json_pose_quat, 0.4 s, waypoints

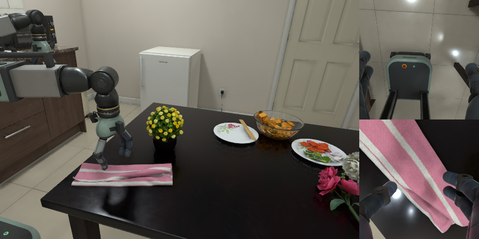R 207 -662 64, 3 -1 -100, 97 -25 3, 64, tips 0 -40 145, 12 40 147, -12 42 147. L 585 -80 191, 0 0 -100, 0 -100 0, 126, tips 0 75 145, 12 -74 147, -12 -74 147. Camera -311 -1002 469, 88 24 -41, 28 -96 4
{"right": {"position": [0.207, -0.662, 0.064], "rotation": [0.013, 0.791, 0.612, 0.010], "gripper": 0.064, "thumb": [0.000, -0.040, 0.145], "index": [0.012, 0.040, 0.147], "middle": [-0.012, 0.042, 0.147]}, "left": {"position": [0.585, -0.080, 0.191], "rotation": [0.001, -1.000, 0.000, 0.000], "gripper": 0.126, "thumb": [0.000, 0.075, 0.145], "index": [0.012, -0.074, 0.147], "middle": [-0.012, -0.074, 0.147]}}

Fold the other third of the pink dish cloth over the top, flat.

{"right": {"position": [0.232, -0.749, 0.064], "rotation": [0.006, 0.669, 0.743, 0.005], "gripper": 0.049, "thumb": [0.000, -0.034, 0.145], "index": [0.012, 0.032, 0.147], "middle": [-0.012, 0.031, 0.147]}}
